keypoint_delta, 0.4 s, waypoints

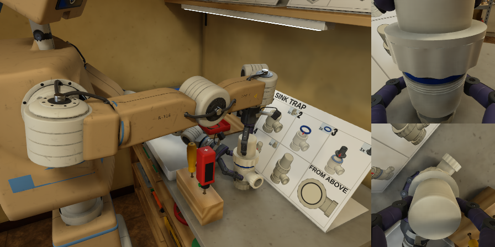R 192 464 717, 0 100 0, -40 0 -92, 53, tips 0 -34 146, 0 36 146. L 197 564 718, 77 26 -59, -61 0 -79, 61, tips 0 42 146, 0 -36 146. Base. Camera 624, -1 47 88, 100 1 0

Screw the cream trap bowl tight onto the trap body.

R499507501495500486507500513t500531489i500454481 L500500500509500512491500488t500467492i500546482 B500500500
